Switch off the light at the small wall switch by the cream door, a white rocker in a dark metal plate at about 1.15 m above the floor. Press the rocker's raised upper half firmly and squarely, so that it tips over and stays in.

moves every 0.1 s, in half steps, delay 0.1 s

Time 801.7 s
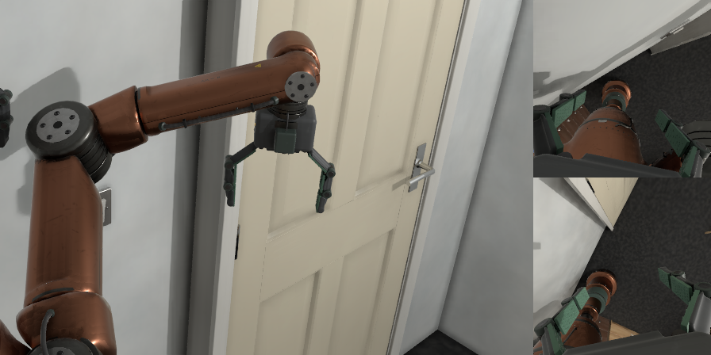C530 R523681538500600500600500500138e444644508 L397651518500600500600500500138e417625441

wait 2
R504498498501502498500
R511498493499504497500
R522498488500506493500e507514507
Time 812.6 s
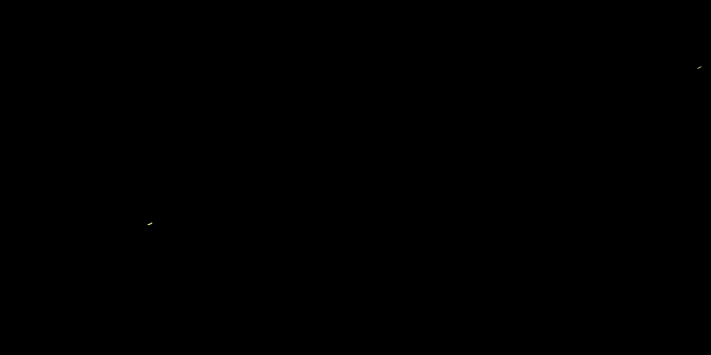C530 R442718581429500571500600500000e536729459 L397651518500600500600500500138e417625441

R524498473
R526498469500500500540 L500498500
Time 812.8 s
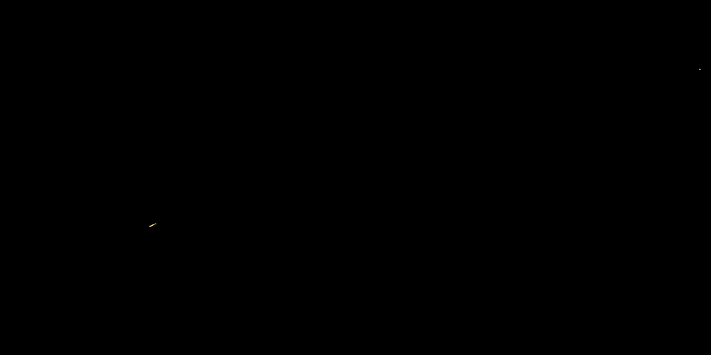C530 R444718580429500571499600500000e537729458 L397651518500600500600500500138e417625441

R529498469500500500540
R530500467500500500540 L497500501
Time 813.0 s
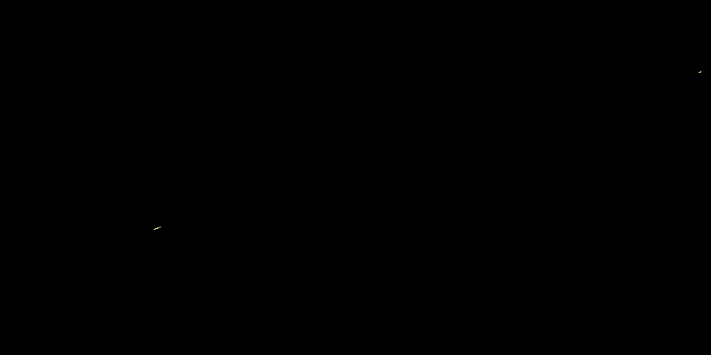C530 R446718577429500571500600500003e539728455 L398651518500600500600500500138e417625441

R532500464500500500540
R533500462500500500540
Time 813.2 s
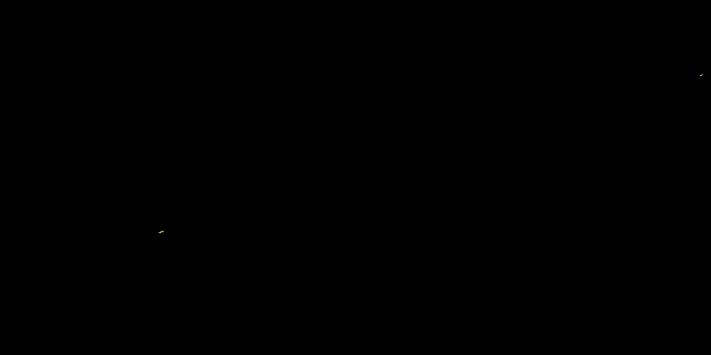C530 R449718575429500571500600500020e541726452 L397651519500600500600500500138e417625441

R536500461500500500540
R536498461501500498540
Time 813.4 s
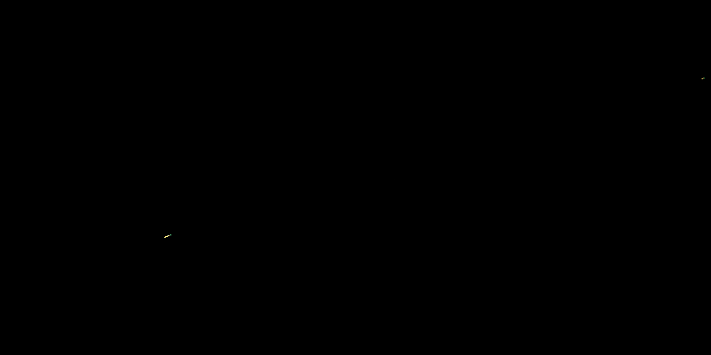C530 R452718572430500571500600500037e543725449 L397651518500600500600500500138e417625441

R535500463501500498540
R532500464500498500540
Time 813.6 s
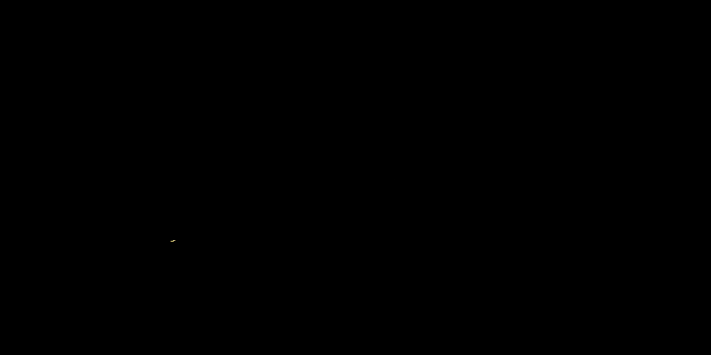C530 R455718569430500571500600500055e545722445 L397651518500600500600500500138e417625441

R533500466500498500540
R532498468500498500540
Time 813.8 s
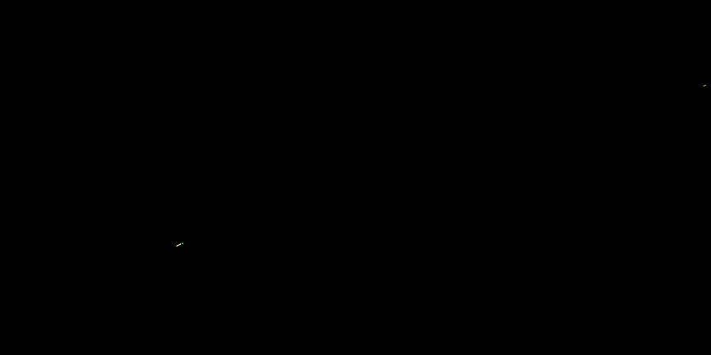C530 R457718566429500571500600500073e548719442 L397651518500600500600500500138e417625441

R529498469500500500540
R525500471500500500540
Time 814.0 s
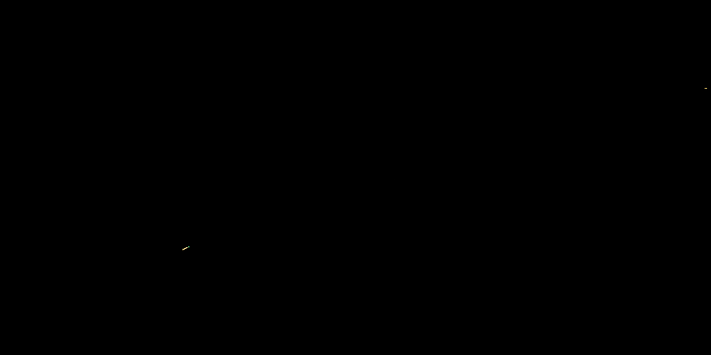C530 R460718563429500571500600500091e550715439 L397651518500600500600500500138e417625441

R522500476500500500540
R519502481500500500534
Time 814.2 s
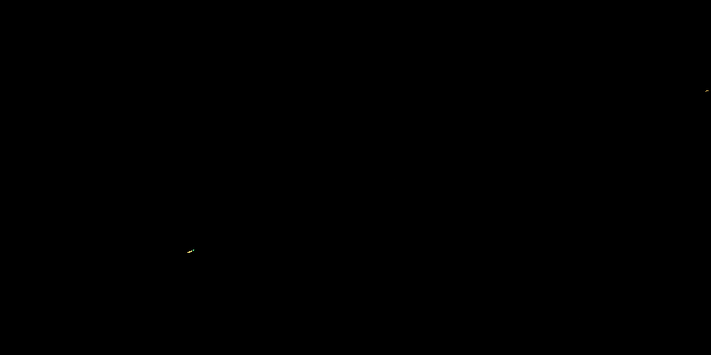C530 R462718561429500571500600500109e551713436 L397651518500600500600500500138e417625441

R513500487
R509502489
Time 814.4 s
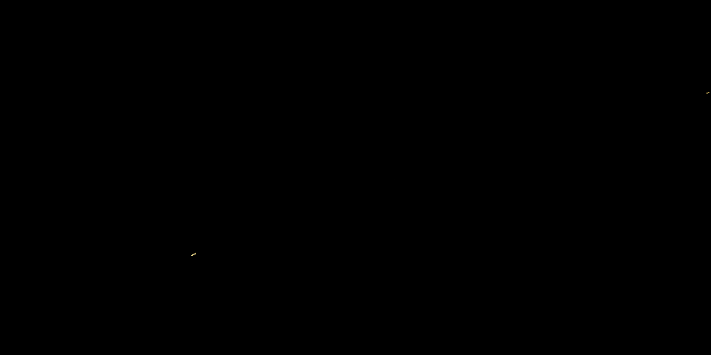C530 R464718560429500571500600500127e552710434 L397651518500600500600500500138e417625441

hold
hold
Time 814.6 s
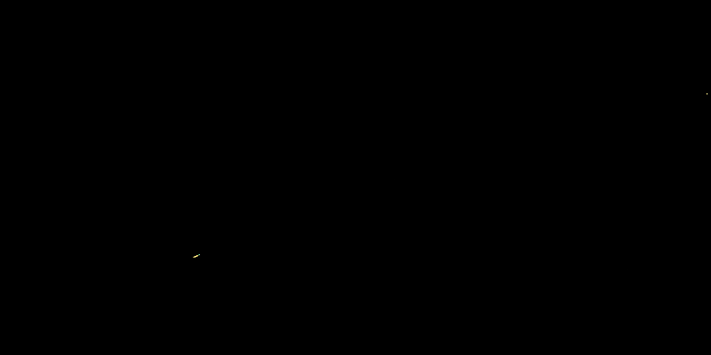C530 R465718559429500571500600500138e553710433 L397651518500600500600500500138e417625441

hold
hold
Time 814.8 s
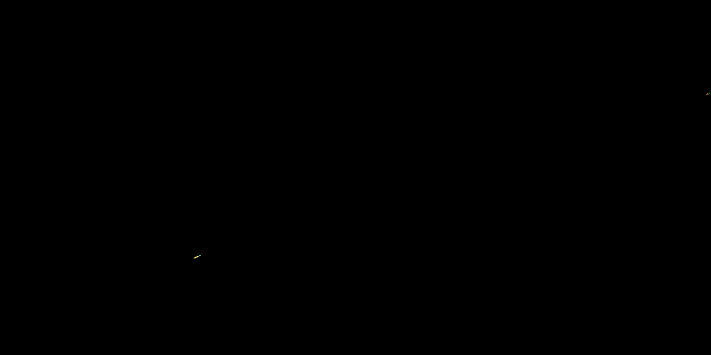C530 R465718558429500571500600500138e553709433 L397651518500600500600500500138e417625441

hold
hold
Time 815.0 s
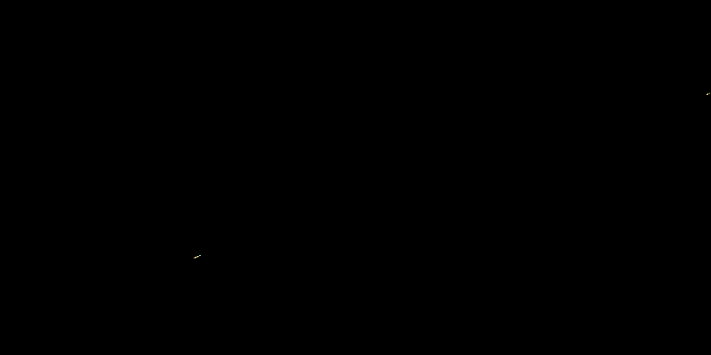C530 R465718559429500571500600500138e553709433 L397651518500600500600500500138e417625441

hold
hold
